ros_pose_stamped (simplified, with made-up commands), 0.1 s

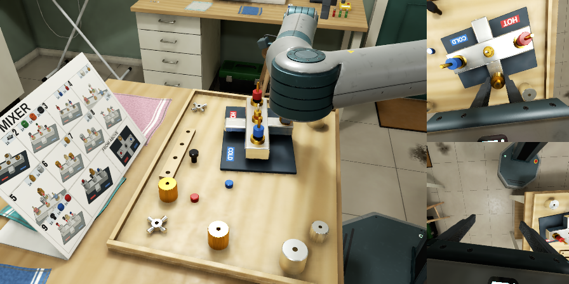R 475 -214 265, 0 0 -100, 0 100 0, 128. L 476 202 102, 0 0 -100, 19 -98 0, 37. Base. Camera 300 1063 687, 33 -71 -63, -91 -42 0
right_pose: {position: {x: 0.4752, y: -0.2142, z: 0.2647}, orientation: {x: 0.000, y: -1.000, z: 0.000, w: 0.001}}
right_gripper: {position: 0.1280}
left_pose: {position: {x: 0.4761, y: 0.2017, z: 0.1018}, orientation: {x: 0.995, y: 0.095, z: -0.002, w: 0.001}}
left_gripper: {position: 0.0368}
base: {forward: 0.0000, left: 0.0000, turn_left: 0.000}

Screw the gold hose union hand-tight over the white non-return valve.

right_pose: {position: {x: 0.4758, y: -0.2145, z: 0.2642}, orientation: {x: 0.000, y: -1.000, z: 0.000, w: 0.001}}
left_pose: {position: {x: 0.4798, y: 0.2009, z: 0.1019}, orientation: {x: 0.978, y: -0.209, z: 0.002, w: -0.001}}
left_gripper: {position: 0.0277}
base: {forward: 0.0001, left: 0.0000, turn_left: 0.000}
